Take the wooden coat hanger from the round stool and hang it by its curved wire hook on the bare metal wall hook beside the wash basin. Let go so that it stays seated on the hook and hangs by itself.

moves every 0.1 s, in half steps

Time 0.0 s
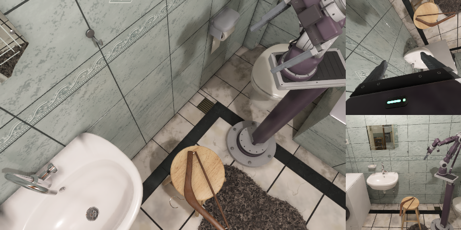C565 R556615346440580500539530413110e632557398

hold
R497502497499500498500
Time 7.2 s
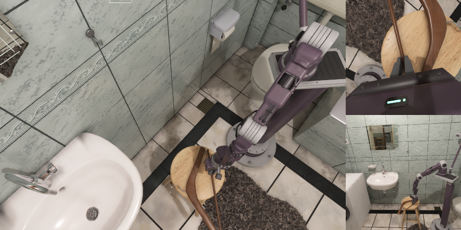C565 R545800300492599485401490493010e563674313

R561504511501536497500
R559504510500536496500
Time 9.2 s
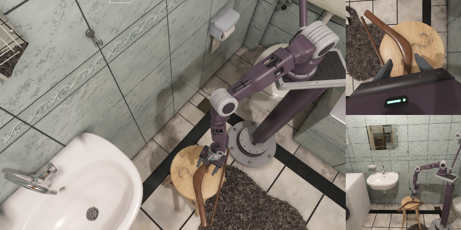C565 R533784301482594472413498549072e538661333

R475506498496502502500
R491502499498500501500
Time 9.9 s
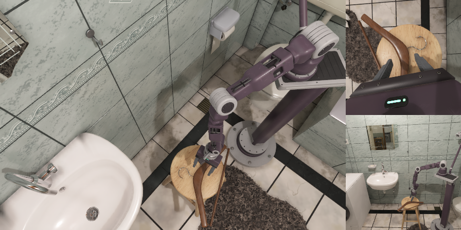C565 R530785301482594471413498550072e538662334

R499538498
R500548500
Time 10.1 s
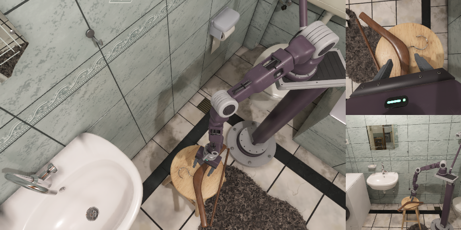C565 R529789301483594471413499550072e540666333

R501550502
R500542500498500501500
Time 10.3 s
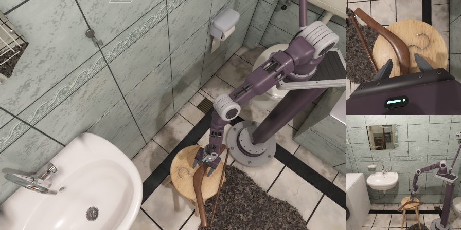C565 R530794301483594471413500550072e543671332

R500534500
R500530500
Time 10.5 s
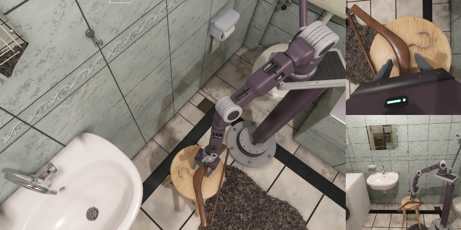C565 R530797301483594470413500550072e545674333

R500522500
R500510500
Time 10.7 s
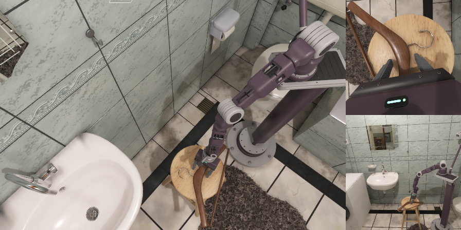C565 R529800301483594470413500549072e547677332

hold
hold
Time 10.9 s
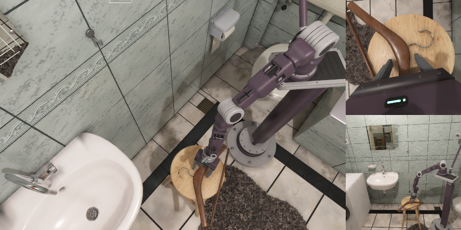C565 R529800301483594470413500550072e547677333

R500502500500500500460
R500502500500500500460
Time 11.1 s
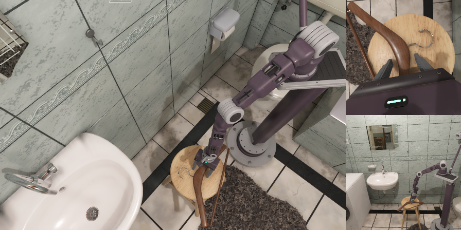C565 R529800301483594470413501550072e547677333

R501502502503500501460
R499502503503500501460
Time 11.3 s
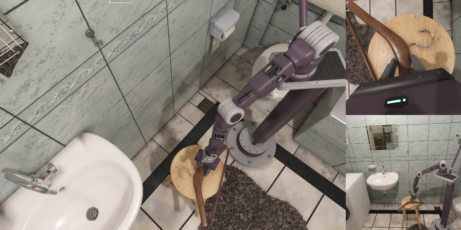C565 R530800301483594471413500550047e547677332

R497502499500500500460
R498502501500500500490
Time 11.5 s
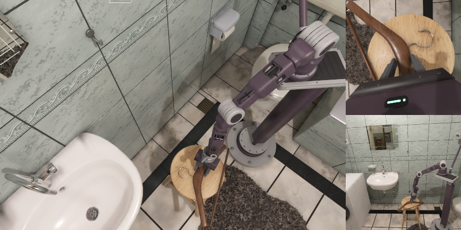C565 R529800301483594470413500549047e547677332

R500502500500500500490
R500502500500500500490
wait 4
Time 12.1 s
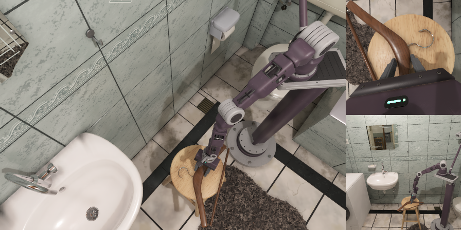C565 R529800301483594470413500549047e547677332

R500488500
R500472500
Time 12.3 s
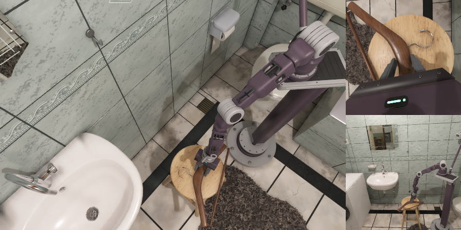C565 R529799301483594470413500549047e547676332

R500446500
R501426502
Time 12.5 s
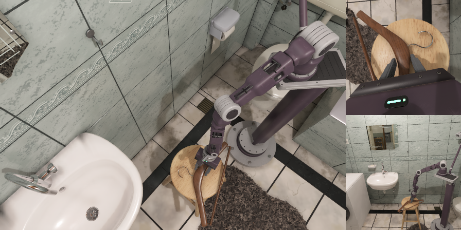C565 R529792301482594470413499550048e543671333

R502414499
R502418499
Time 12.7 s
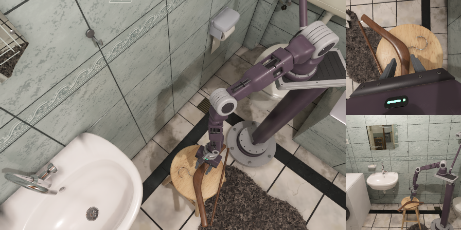C565 R530783301483594470413500550048e538663334

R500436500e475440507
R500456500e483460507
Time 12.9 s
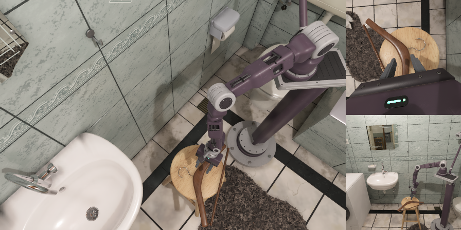C565 R529778301483594470413500550047e535656335

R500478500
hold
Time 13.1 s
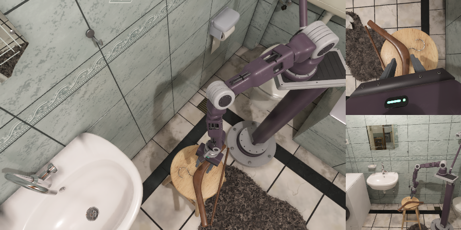C565 R530776301483594470413500550047e534653335

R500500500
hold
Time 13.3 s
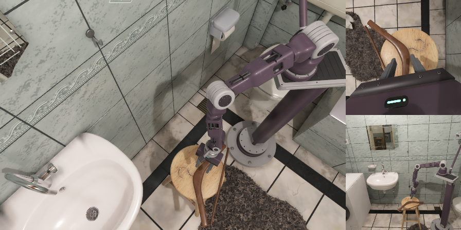C565 R530776301483594470413500549040e534653335

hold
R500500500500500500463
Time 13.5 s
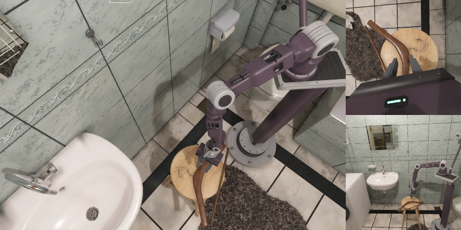C565 R530776301483594470413500549037e534653335

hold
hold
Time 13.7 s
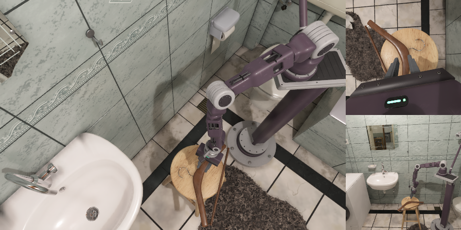C565 R530776301483594470413500550019e534653335

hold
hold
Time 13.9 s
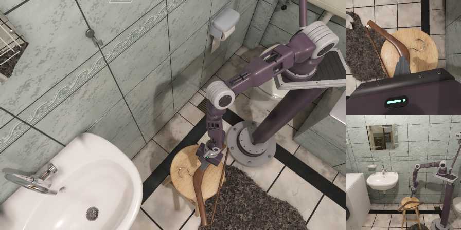C565 R530776301483594470413500550000e534653335

R500512500500500500540
R500530500500500500540
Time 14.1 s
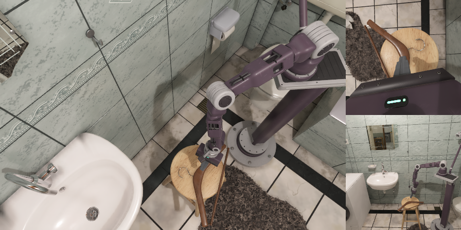C565 R530777301483594470413500549000e535654335

R499554503500500500540
R499572503500500500540
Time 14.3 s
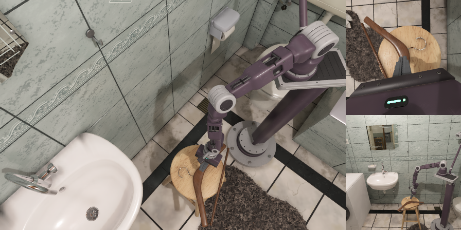C565 R529784301483594470413500549012e536659335

R499572503500500500540
R501564502500500500540
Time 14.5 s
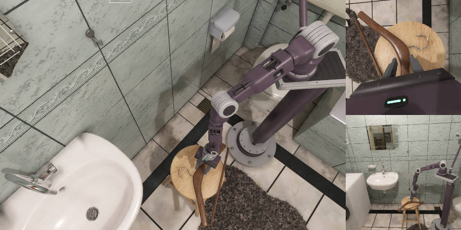C565 R529791301484594470413500549051e540666334

R501550502501500502531
R501538502
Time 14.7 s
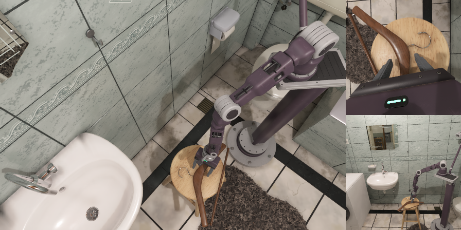C565 R529796301483594471413500549072e543672333

R500530500
R500526500
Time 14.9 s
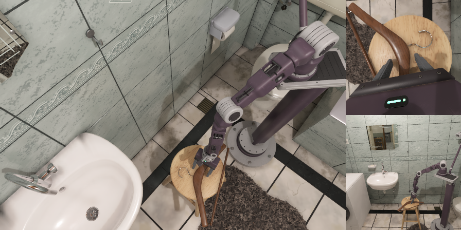C565 R529799301483594471413500549072e546675332

R500516500
hold
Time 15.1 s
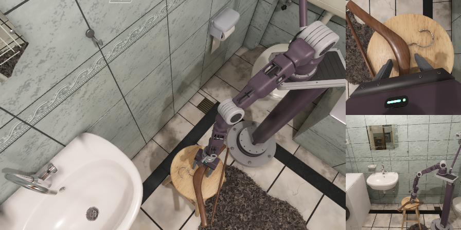C565 R529800301483594471413500549072e547677332

hold
R500500500500500500460
R500500500500500500460
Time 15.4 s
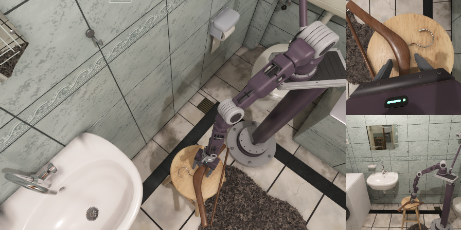C565 R530800301483594471413500549072e547677332

R500500500500500500460
R500500500500500500460
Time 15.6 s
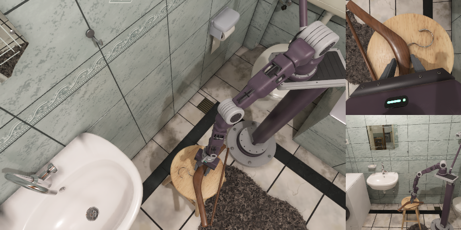C565 R529800301483594471413500549047e547677332

R500500500500500500460
R500500500500500500490
R500500500500500500490
R500500500500500500490
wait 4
R500488500
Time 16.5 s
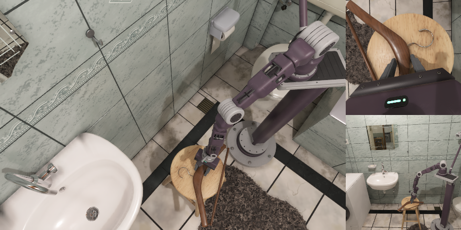C565 R529800302483594471413500549047e547677332

R500470500
R498444501
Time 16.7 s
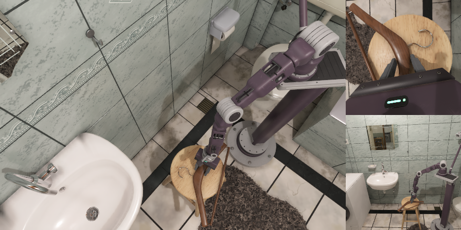C565 R530797302483594471413500549047e545674333

R498424501
R498414501e451420519
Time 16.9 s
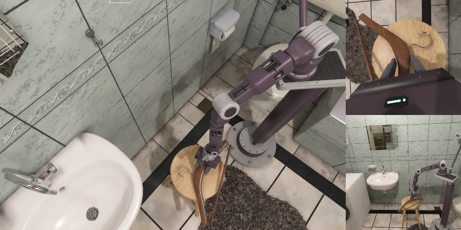C565 R529790302483594471413499549047e540667334

R500418500e460426519
R499434498e472440512
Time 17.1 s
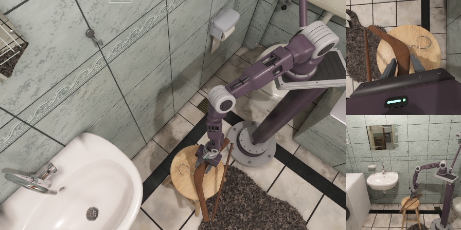C565 R529781302483594471413499549047e536659336

R499456498e486460504
R500478500e494480501
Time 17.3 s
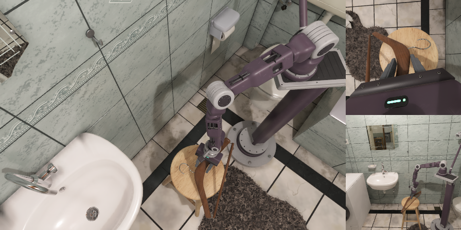C565 R529776302483594471413499549047e534654336

R500492500e498494501
R500498500498500501500e499500503
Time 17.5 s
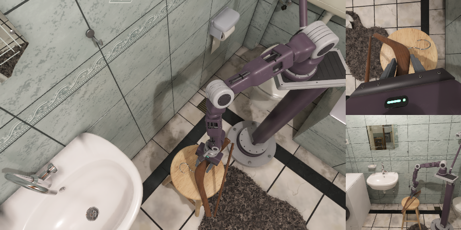C565 R529775302483594471413500549047e534653336

hold
hold
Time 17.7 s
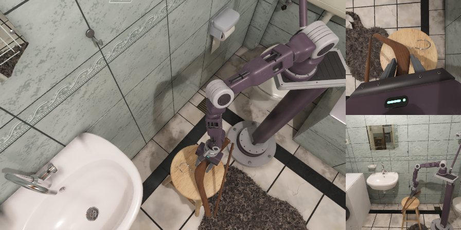C565 R529775302483594470413500549047e534653336

hold
R501506502
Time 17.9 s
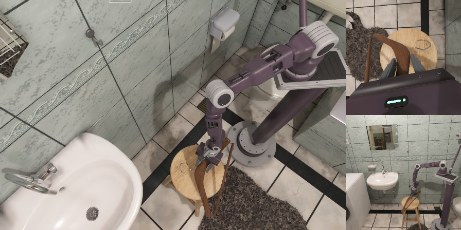C565 R529775302483594470413500549047e534653336

R503514507
R506524513
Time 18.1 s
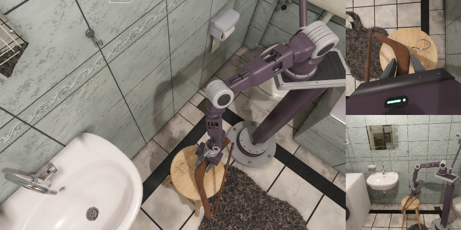C565 R529777302483594470413500549047e534655337

R507534517
R506544519
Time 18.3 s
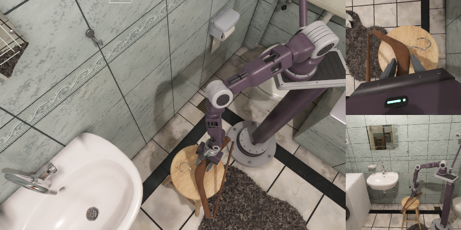C565 R530780304483594470413500549047e534658339

R507550521
R509554520
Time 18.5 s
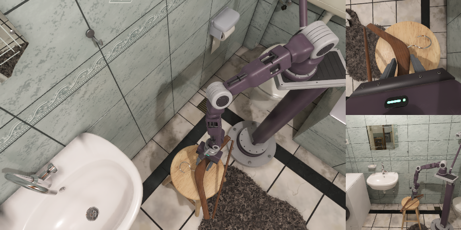C565 R531785306483594470413500549047e535663340

R510552518
R507544512501500497500
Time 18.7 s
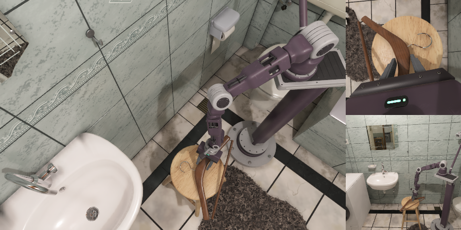C565 R532791308483594470413500549047e537668342

R504534509
R503530507
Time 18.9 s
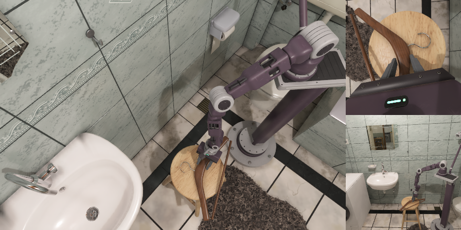C565 R532795309484594470413500549039e539672341

R503526507500500500490
R502522504500500500463
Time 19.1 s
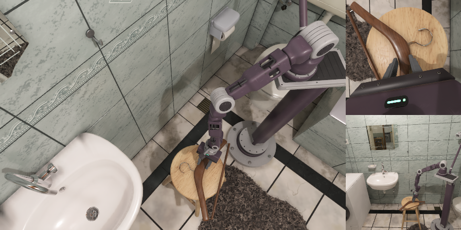C565 R532797309484594470413501549038e540674342

R502518504500500500532
R501516502
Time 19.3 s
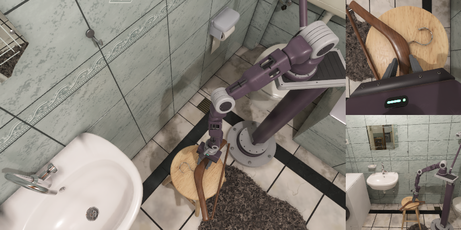C565 R532798309484594470413501549039e540675342

hold
hold
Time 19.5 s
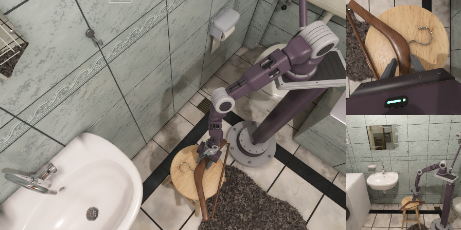C565 R533799310484594470413501550057e541676342

hold
hold
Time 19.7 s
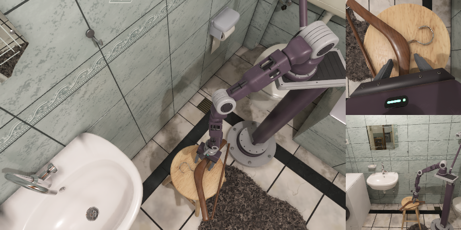C565 R533800310484594470413501549070e542677342

R500498500
R500490500
R500480500502500499500
